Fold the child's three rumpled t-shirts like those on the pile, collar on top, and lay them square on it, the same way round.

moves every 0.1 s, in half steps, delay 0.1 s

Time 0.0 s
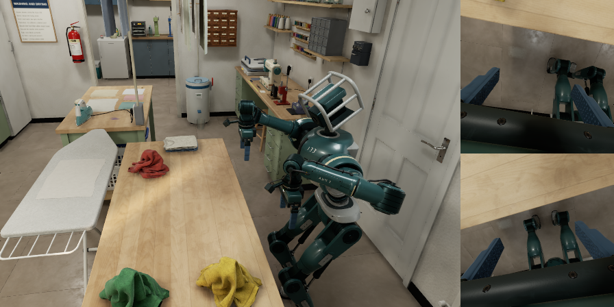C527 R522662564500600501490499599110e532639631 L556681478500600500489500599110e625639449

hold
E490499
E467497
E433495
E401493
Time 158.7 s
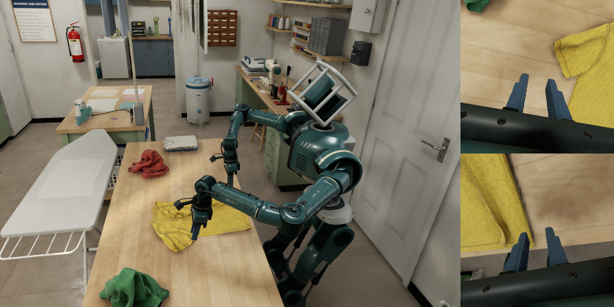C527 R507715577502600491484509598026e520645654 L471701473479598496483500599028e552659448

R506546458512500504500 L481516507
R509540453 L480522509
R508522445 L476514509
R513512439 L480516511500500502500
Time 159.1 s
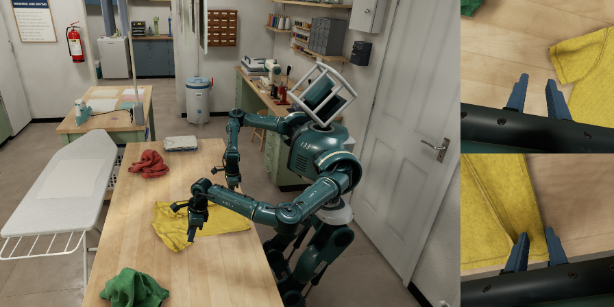C527 R508724567500600501484499599026e514648639 L467704475478598497483499599028e549661451

R514504435 L482514511
R512498431e488500433 L484514512500500502500
R512496431 L484514512e490498515
R512492431 L484514514500500502500
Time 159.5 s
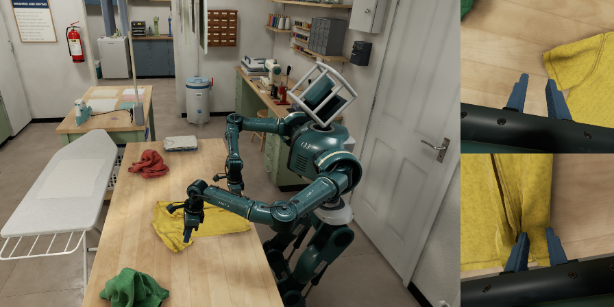C527 R511726554500600501484499599026e510650626 L463708477477597497483499599028e546662455

R514488431 L482512515
R516484436 L484518514500500502500
R513478439 L482512509
R513478439500500500500 L484514510500500502500
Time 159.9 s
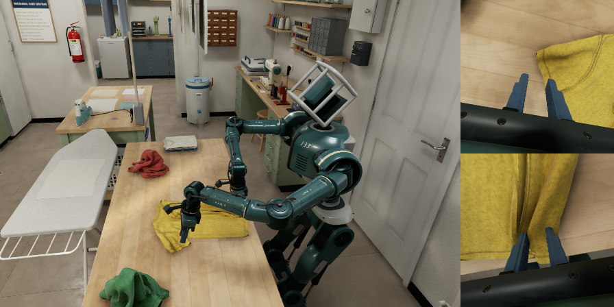C527 R515723539500600501484499599026e510649612 L459711480476597497483499599028e544662458

R516482436 L484516510
R516488434 L484520510
R516496434 L484522510500500502500
R518506436 L486526510
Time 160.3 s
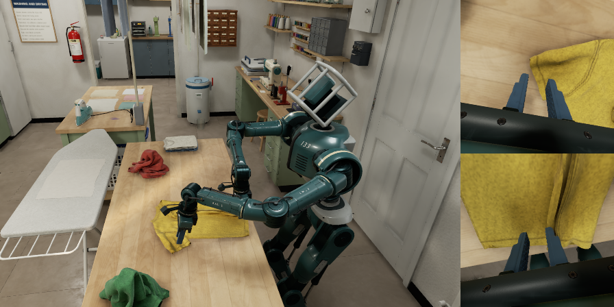C527 R518720526500600501484499599026e511649599 L456714482475597497483499599028e541663462

R517516442 L486532510
R509526465 L491538505
R502532486 L494540501
R498526498 L498530500
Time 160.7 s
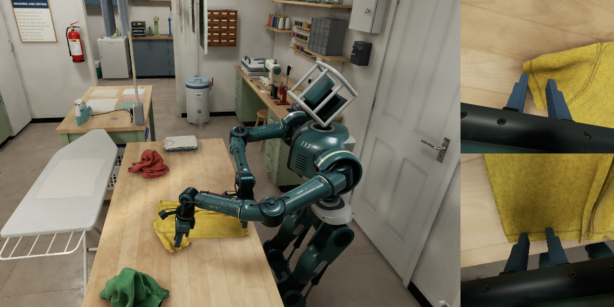C527 R521723515501600501484499599026e515652588 L453721484475597496483499599028e540666466

R498518500e500502498 L500516500
L500508500e500500500
R500502500
hold
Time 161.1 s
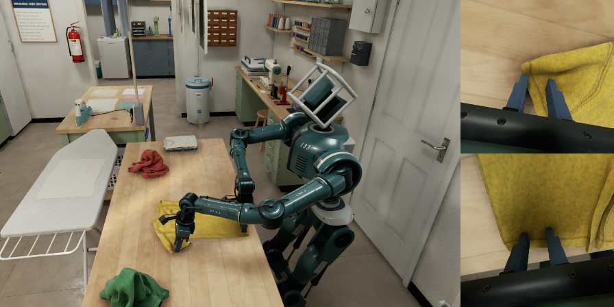C527 R521727514500600501484499599026e515653587 L453726484475597496483499599028e540669467

L502502500
R500500500
hold
L500500500
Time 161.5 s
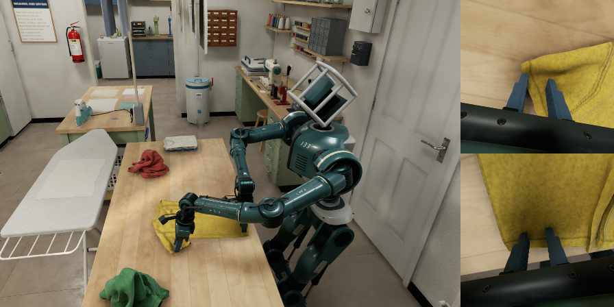C527 R521727514500600501484499599026e515653587 L453725484475597496483499599028e540668467

R500504500 L500504500
R500506500 L498506500
R500506500 L498506500
R500506500 L498506500
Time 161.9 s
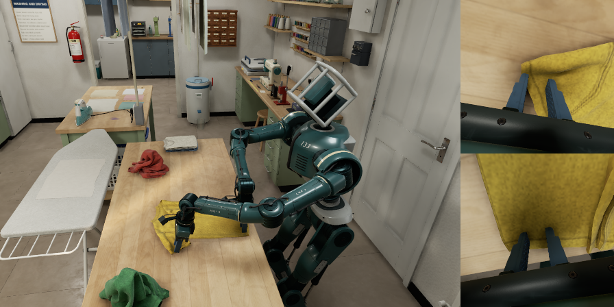C527 R521727514500600501484499599026e515653587 L453726484474597496483499599028e540668467

L498508500
hold
hold
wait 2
R500506500500500500490 L500508500500500500490
